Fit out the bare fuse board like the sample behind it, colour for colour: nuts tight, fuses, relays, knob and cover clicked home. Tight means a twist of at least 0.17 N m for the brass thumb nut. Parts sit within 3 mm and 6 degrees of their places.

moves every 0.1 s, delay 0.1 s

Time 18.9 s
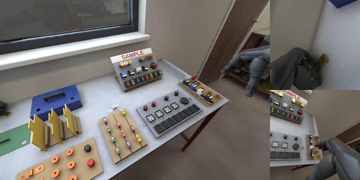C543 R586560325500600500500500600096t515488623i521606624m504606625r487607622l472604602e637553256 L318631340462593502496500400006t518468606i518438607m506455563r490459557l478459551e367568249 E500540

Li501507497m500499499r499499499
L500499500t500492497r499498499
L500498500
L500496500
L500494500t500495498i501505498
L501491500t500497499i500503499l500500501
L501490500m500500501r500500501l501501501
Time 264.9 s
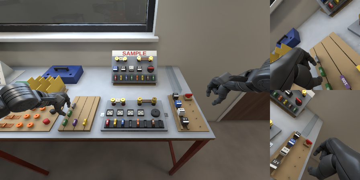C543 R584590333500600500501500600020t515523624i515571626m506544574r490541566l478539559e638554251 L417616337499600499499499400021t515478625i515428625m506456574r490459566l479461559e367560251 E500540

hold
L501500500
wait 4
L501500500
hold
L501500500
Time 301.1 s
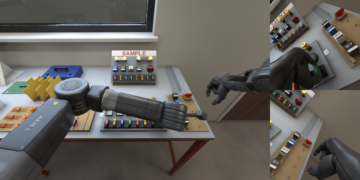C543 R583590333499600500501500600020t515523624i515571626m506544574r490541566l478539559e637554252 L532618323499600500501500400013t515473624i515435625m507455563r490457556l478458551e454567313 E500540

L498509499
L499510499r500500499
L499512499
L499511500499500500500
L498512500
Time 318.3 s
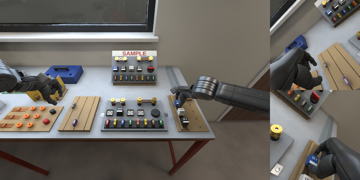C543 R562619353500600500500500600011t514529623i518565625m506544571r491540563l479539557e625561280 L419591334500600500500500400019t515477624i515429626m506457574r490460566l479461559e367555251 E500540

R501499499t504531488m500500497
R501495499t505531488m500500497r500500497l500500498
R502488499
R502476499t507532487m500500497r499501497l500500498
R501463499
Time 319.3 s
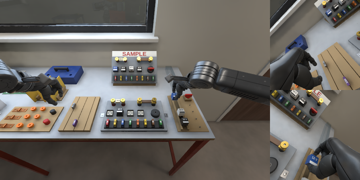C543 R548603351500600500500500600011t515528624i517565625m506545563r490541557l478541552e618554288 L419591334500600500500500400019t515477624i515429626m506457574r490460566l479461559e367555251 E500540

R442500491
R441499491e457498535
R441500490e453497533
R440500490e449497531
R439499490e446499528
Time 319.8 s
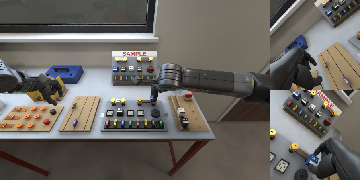C543 R520604346500600500500500600012t515528624i517565625m506545563r490542556l478542551e598554304 L419591334500600500500500400019t515477624i515429626m506457574r490460566l479461559e367555251 E500540

R440498491e444499524
R441497492e442499520
R441498491e441499516
R441498491e439500512
R441498490501500500500e440499507
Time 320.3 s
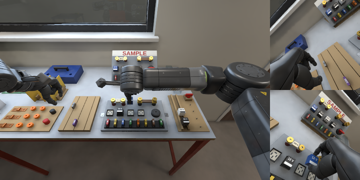C543 R491603342500600499500501600012t516528624i517565625m506545563r490542556l478542551e570553313 L419591333500600500500500400019t515477624i515429626m506457574r490460566l479461559e367555251 E500540

R442499489e441500503
R451503489e450502499
R466513491e464508498
R482519494e480511499
R494523498e491513500 L502499499
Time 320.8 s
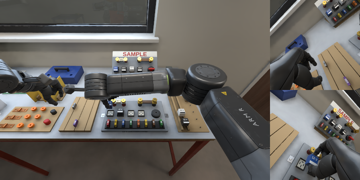C543 R470607339500600500500500600012t516528624i517565625m506545563r490542556l478542551e550555314 L419591334500600500500500400019t515477624i515429626m506457574r490460566l479461559e368555251 E500540

R500521499t506532487i504470487r500501499e497514500
R502515500e500514499
R502509500e500512499
hold
hold
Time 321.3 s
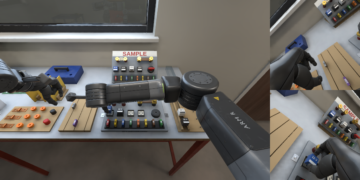C543 R470614339500600500500500600011t519529624i515565625m506545563r490543555l478542551e549561313 L419591334500600500500500400019t515477624i515429626m506457574r490460566l479461559e367555251 E500540

hold
Rt501531487
hold
hold
R502498498t500531487
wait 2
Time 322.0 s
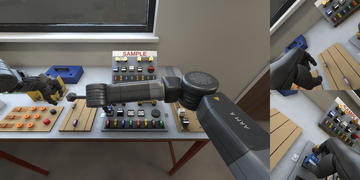C543 R470614339500600500500500600011t519529624i515565625m506545563r490543555l478542551e550561313 L419591334500600500500500400019t515477624i515429626m506457574r490460566l479461559e367555251 E500540

hold
R501499500500498500500t500531487
R501499500500496500500
R501499500500495500500
R502499499500495500500
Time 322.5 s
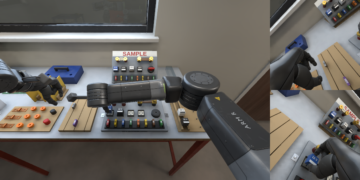C543 R470614339500600500496500600011t518529624i515565625m506545563r490543555l478542551e551561314 L419591334500600500500500400019t515477624i515429626m506457574r490460566l479461559e367555251 E500540

R502499499500495500500
R501499498500494500500t500531487i506469486
R501498499500494499500
R502498499500495499500
hold
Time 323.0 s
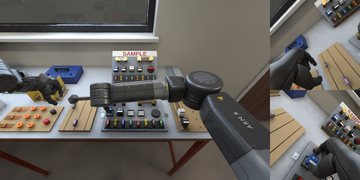C543 R470614339501600500487500599011t516529624i515565625m506545563r490543555l478542551e553561314 L419591334500600500500500400019t515477624i515429626m506457574r490460566l479461559e367555251 E500540

hold
hold
R501499499500501500500
R500500498500506500500
R499501497500510500500
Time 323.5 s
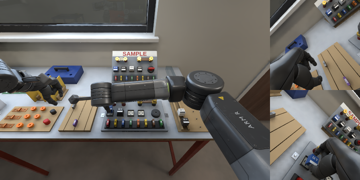C543 R470614339502600500489500599011t515529624i515565625m506545563r490543555l478542551e552561314 L419591334500600500500500400019t515477624i515429626m506457574r490460566l479461559e367555251 E500540

R499502498500509501500
R500502499
R501503500
R501504500
R501505500
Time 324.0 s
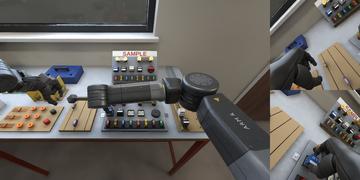C543 R470616339501600500497500600011t515529624i515565625m506545563r490543555l478542551e550562313 L419591334500600500500500400019t515477624i515429626m506457574r490460566l479461559e367555251 E500540

R501505500e498509499
R502507500e499512499
R502508499e499514499
R502509499e499511499
R501511499
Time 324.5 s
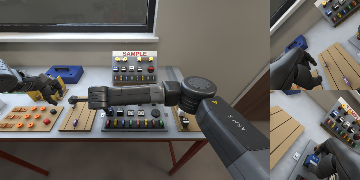C543 R469617339500600500497500600011t515529624i515565625m506545563r490543555l478542551e550566314 L419591334500600500500500400019t515477624i515429626m506457574r490460566l479461559e367555251 E500540

R501512499
R501514499
R501513499
R502515499
R501499500
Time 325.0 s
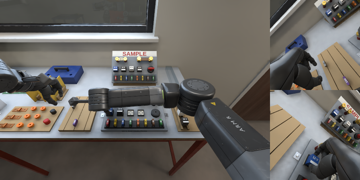C543 R469619339500600501497499600011t515529623i515565625m506545563r490543555l478542551e549567314 L419591334500600500500500400019t515477624i515429626m506457574r490460566l479461559e367555252 E500540

hold
hold
hold
hold
hold
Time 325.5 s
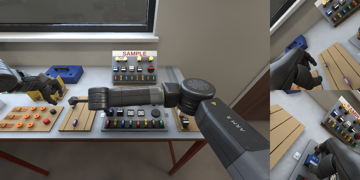C543 R470618339501600500497500600011t515529623i515565625m506545563r490543555l478542551e550567313 L419591334500600500500500400019t515477624i515429626m506457574r490460566l479461559e367555251 E500540

R501500499t502516495i503483495
R502498499t501500500i500499500
R504489499t500499500i500501500
R509480499t500499500i500501500
R525476499t499499500i500501500
R543483499500501500500t500496500i500503500m500500501r500500501l500500501e539490502
R556491499t500495500i500504500m500499505r500499504l500499504e551493500
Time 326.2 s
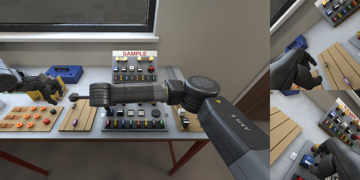C543 R476612338501600500497500600015t515526624i515567625m506545563r490543556l478542551e559564314 L419591334500600500500500400019t515477624i515429626m506457574r490460566l479461559e368555251 E500540

R559497499m500499506r500497505l500499503
R560500498m500500506r500498506l501498505
R561499498m500500506r500499503l500500503
R561498498500501500500t500500501m500500502r500500502l500500503e558498482
R559498498m500500502r500500502l500500502e555495479
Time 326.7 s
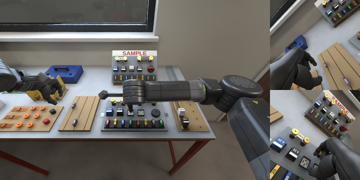C543 R503610338500600500498500600021t515522624i515571625m507544571r490540562l478540556e586563309 L419591333500600500500500400019t515477624i515429626m506457574r490460566l479461559e367555251 E500540

R558498499m500500502
R558499499r500500502
R559498500500501500500r500500502l501500501
R559497499m500500501r500500502e549495462
R559498500500501500500e546494459
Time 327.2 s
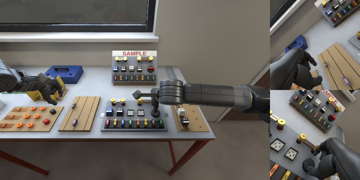C543 R531610338500600500499500600020t515522625i515571625m507544573r490540565l479540558e612562294 L419591334500600500500500400019t515477624i515429626m506457574r490460566l479461559e367555251 E500540

R559498501l500499501e543494456
R558500501
R555501500500501500500
R542505499
R528510499
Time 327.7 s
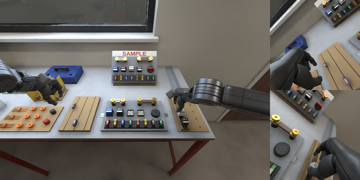C543 R558610339500600500500500600020t515522625i515571625m507544574r490540566l479539560e629561274 L419591334500600500500500400019t515477624i515429626m506457574r490460566l479461559e366555251 E500540

R514511500
R505510500
R500506500
hold
R500500500
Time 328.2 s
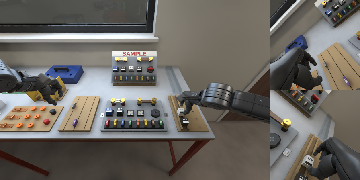C543 R563615338500600501500499600020t515522625i515571625m507544574r490540566l479539560e630562271 L419591334500600500500500400019t515477624i515429626m506457574r490460566l479461559e367555251 E500540

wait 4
R500500500
hold
R500500500
hold
hold
R498504499
R497508498
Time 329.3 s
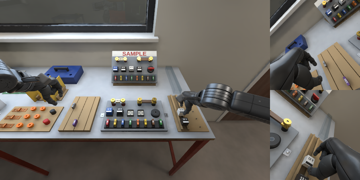C543 R563615339500600501501499600020t515522625i515571625m507544574r490540566l479539560e630562271 L419591334500600500500500400019t515477624i515429626m506457574r490460566l479461559e367555251 E500540

R497511498
R498510499
hold
R500502500
hold
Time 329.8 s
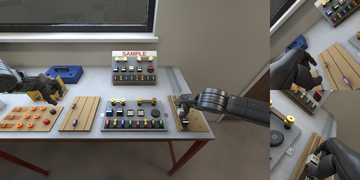C543 R562619338500600500500500600020t515522625i515571625m507544574r490540566l479539560e629564272 L419591334500600500500500400019t515477624i515429626m506457574r490460566l479461559e367555251 E500540

Rt500504500i500498500
Rt500509500i500492500
Rt500512500i500489500
Rt500505499i500496499
Rt502516495i503485495m500500498r500500498l500500498
Rt503528489i505474489m500500497r500500497l501500497
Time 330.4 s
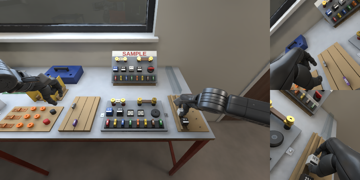C543 R562619338500600501500499600012t515528625i515567625m507544574r490540566l478539559e629564272 L419591334500600500500500400019t515477624i515429626m506457574r490460566l479461559e367555251 E500540

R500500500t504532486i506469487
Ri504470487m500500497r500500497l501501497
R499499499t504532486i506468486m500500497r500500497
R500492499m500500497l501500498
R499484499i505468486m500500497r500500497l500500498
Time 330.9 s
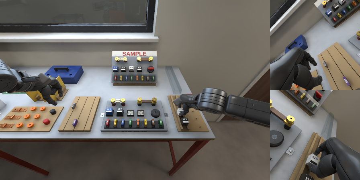C543 R561619338500600500501500600010t515530624i515566625m507544568r490540561l479540555e629564272 L419591334500600500500500400019t515477624i515429626m506457574r490460566l479461559e367555251 E500540

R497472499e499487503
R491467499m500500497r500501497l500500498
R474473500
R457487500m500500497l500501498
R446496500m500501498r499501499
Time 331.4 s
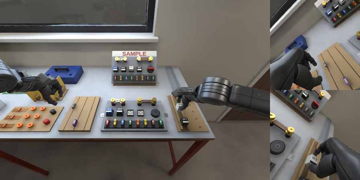C543 R552608338500600501500499600010t515530624i516566625m507544565r491541558l479540552e625560280 L419591334500600500500500400019t515477624i515429626m506457574r490460566l479461559e366555251 E500540

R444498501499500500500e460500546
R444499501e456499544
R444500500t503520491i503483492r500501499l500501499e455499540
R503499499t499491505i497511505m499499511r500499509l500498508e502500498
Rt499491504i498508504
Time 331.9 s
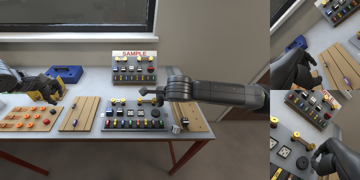C543 R531608338501600500500500600000t516543621i517553622m507544565r490541558l478540552e609560297 L419591334500600500500500400019t515477624i515429626m506457574r490460566l479461559e367555250 E500540

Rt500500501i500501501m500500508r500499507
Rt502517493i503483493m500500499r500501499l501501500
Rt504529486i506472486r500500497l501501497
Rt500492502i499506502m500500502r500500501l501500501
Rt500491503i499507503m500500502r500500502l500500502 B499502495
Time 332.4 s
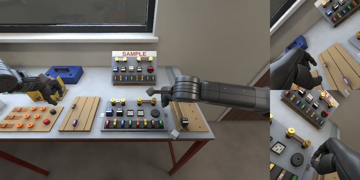C543 R537608338500600500500500600000t515543622i517553623m506543572r490540563l479539557e614560293 L419591334500600500500500400019t515477624i515429626m506457574r490460566l479461559e367555251 E500540

Rm500500502r500500502l500500502 B496506484
Rm500500501r500500501l500500501 B492512469
B488518454
B485523442
B483526433
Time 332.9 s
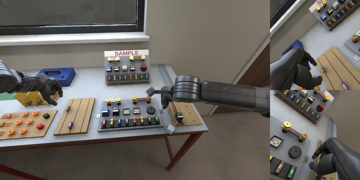C543 R537608338500600500500500600002t515534625i516559625m506543574r490540566l479539560e613560292 L419591333500600500500500400019t515477624i515429626m506457574r490460566l479461559e366555250 E500540

B482529427
B480530422
B478529421
B480527427
B483524436
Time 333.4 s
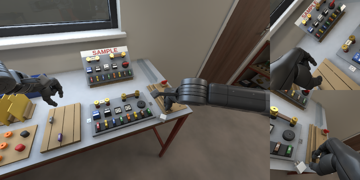C544 R542607333500600500500500600002t515534625i516559626m506543574r490540566l479539560e625560282 L424591328500600500500500400019t515477624i515429626m506457574r490460566l479461559e373555245 E500540

B487521446
B492517459
B496512473
B499506487
hold
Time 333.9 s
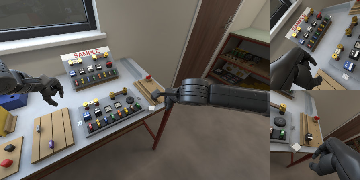C544 R542607334501600499500501600002t515534625i516559626m506543574r490540566l479539560e624560283 L424592329500600500500500400019t515477624i515429626m506457574r490460566l479461559e373555246 E500540

hold
hold
hold
hold
hold
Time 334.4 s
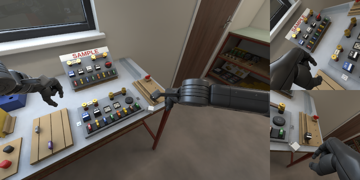C544 R542607333500600500500500600002t515534625i516559626m506543574r490540566l479539560e623560283 L423591329500600500500500400019t515477624i515429626m506457574r490460566l479461559e372555245 E500540

hold
hold
R500497500500500502500t500496500i499504500 L501500498
R498495502501501505500t500490500i499510500
R498496503502502511500t500487500i499513500
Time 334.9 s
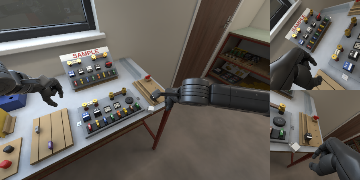C544 R541606334498600500501500600007t515531625i515563625m506544574r490540566l479539560e623560283 L423591329500600500500500400019t515477624i515429626m506457574r490460566l479461559e372555245 E500540

R500501502502503517500 L503500498500500500500
R503505501502504520500
R503507501503504521500
R502509501503504522500
R501510502503503522500 L502500499
